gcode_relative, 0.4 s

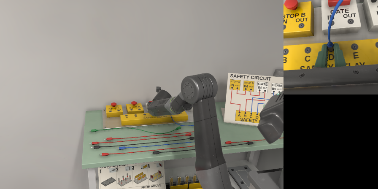R 709 98 900, 71 0 -71, 0 -100 0, 13. Base. Camera -498 411 1575, 89 -17 -41, -18 -98 2

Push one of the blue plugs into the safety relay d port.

G91 G1 X-0.2 Y-0.1 Z0.8 A0.0 B0.0 C0.0 S27.6
